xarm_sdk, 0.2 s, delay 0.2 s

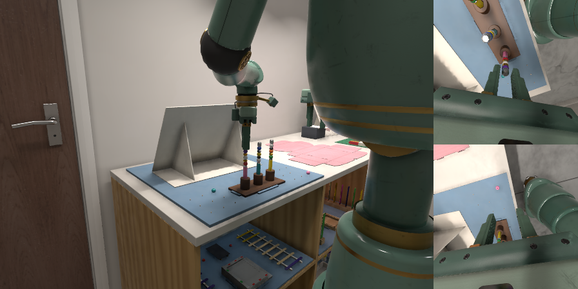R 378 -287 1010, 0 0 -100, -100 -8 0, 40. L 418 2 963, -1 1 -100, -83 55 1, 22. Base. Camera -174 499 1142, 81 -53 -23, -55 -84 0
right.set_servo_cartesian([378.0, -287.0, 1010.1, -179.9, 0.2, -85.4])
right.set_gripper_position(309)
left.set_servo_cartesian([417.7, 2.4, 962.9, 179.4, 0.1, -123.7])
left.set_gripper_position(169)
base.move(0.0, 0.0, 0.0)

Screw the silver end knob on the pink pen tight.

right.set_servo_cartesian([377.9, -287.1, 1010.1, -179.9, 0.2, -85.4])
left.set_servo_cartesian([416.7, 2.7, 962.6, 179.7, 0.3, -95.0])
base.move(0.1, -0.2, 0.0)
